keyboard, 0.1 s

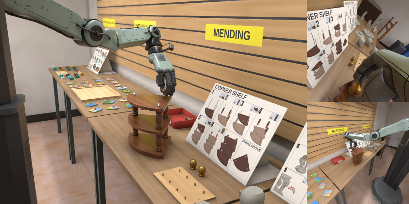R 54 327 1270, 0 100 0, 37 0 -93, 45, tips 19 24 149, 30 88 150, 8 88 150, -14 48 80. Base. Camera 576, 0 29 96, 100 0 0

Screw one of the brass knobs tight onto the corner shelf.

> f1 q5
